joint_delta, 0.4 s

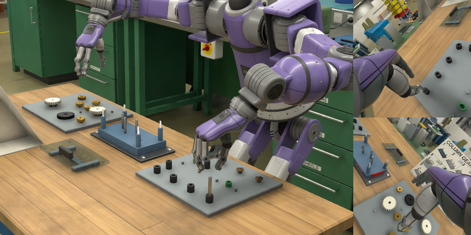R joints 109 79 -69 121 83 -65 18, 476 -267 162, 1 0 -100, 90 43 0, 96, tips 15 -12 123, 24 106 124, 6 106 125, -10 41 66. L joints 103 70 -70 76 99 -57 -24, 586 420 106, 4 -3 -100, -91 41 -5, 12, tips 15 -28 124, 15 -66 125, 7 -44 74, -10 -41 66. Torso joints 404. Base. Camera 1408 1311 662, -59 -73 -34, -78 63 1

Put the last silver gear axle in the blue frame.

Rt500501500i500500500m500500500r500500500 L492501501497503508489499t500500500i500500500m500500500r500500500 B500500500
